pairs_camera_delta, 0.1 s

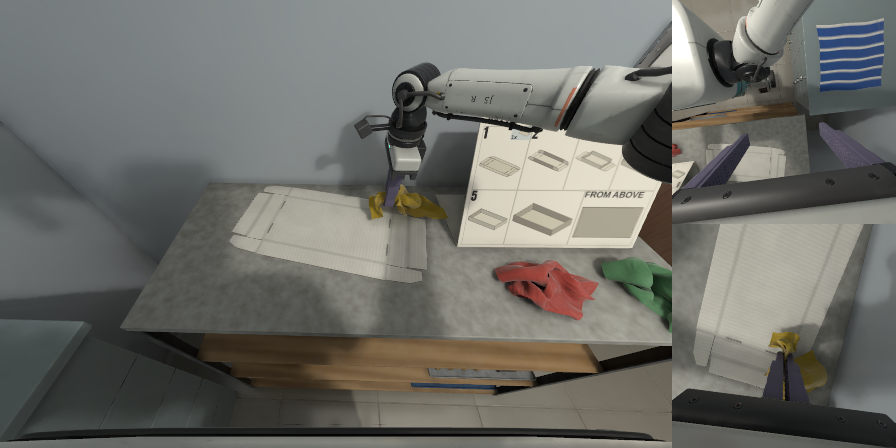R 133 -61 580, 0 63 78, 3 -78 63, 4. L -303 -42 55, 0 66 75, -100 0 0, 128. Base. Head 0 49. Camera 1355, 0 -66 -75

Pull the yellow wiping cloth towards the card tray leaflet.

R: position x=+3 y=-18 z=-9 rotation rx=+1.5 ry=+0.0 rz=+0.0 grip=-4 | L: position x=+0 y=+0 z=+0 | base forward=+0 left=+0 turn_left=+0.0 | head pan=+0.2 tilt=-0.1
